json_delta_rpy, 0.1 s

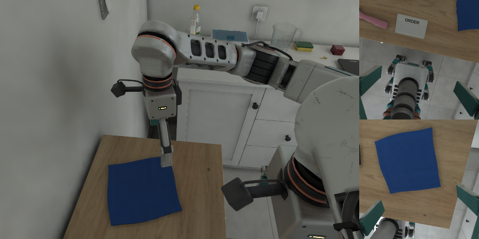R 626 -273 1037, -3 11 -99, 32 -94 -12, 144. L 419 -18 1136, 0 0 -100, 0 -100 0, 144. Camera 563 139 1551, 3 -70 -71, -100 -8 4

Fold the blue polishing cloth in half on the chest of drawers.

{"right": {"position": {"x": 1.9, "y": 1.2, "z": 1.5}, "rotation": {"roll": -1.2, "pitch": -0.3, "yaw": -0.3}}}
